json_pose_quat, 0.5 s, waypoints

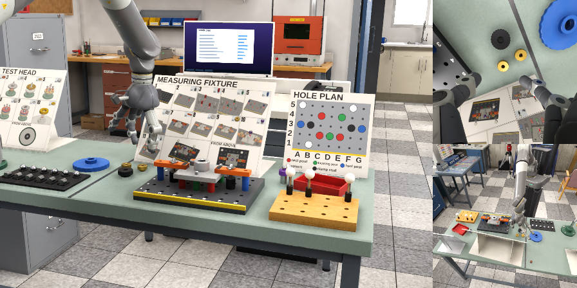R 651 289 75, 0 7 -100, -2 100 7, 68, tips 0 -55 176, 30 124 157, 0 36 178, -30 124 157. Base. Camera -62 -912 440, 62 74 -26, 77 -64 1
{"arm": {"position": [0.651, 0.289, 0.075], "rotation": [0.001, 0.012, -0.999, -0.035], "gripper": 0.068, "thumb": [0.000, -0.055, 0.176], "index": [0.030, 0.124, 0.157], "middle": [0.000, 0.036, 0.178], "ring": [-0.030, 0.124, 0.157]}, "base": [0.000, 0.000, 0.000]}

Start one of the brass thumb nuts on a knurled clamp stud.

{"arm": {"position": [0.652, 0.291, 0.028], "rotation": [0.001, 0.018, -0.999, -0.038], "gripper": 0.041, "thumb": [0.000, -0.034, 0.176], "middle": [0.000, 0.029, 0.178], "ring": [-0.030, 0.124, 0.158]}}
